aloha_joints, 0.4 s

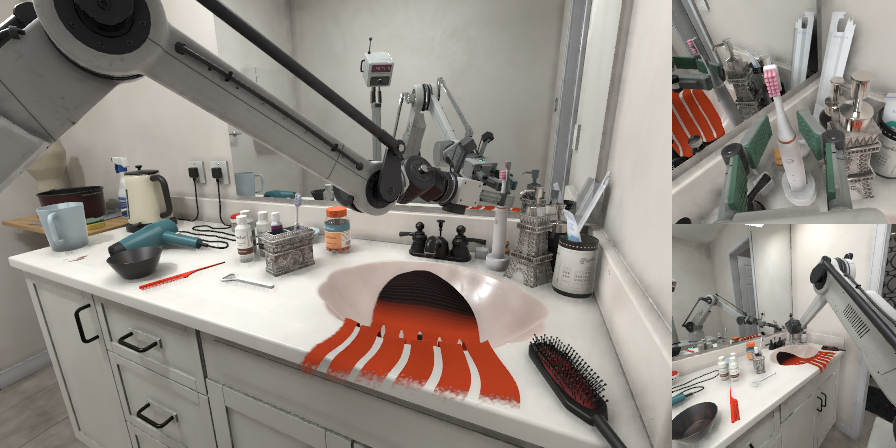R joints 30 49 123 -32 18 34, 895 -545 163, 74 -62 -27, -64 -77 -1, 30. Torso joints 205. Base. Camera 77 -581 325, 84 47 -26, 48 -88 -5
[0.521, 0.858, 2.143, -0.564, 0.319, 0.594, 0.24, 0.205, 0.000, 0.000, 0.000]

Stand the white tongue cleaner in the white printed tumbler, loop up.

[0.503, 0.755, 2.181, -0.622, 0.340, 0.602, 0.28, 0.205, 0.000, 0.000, 0.000]
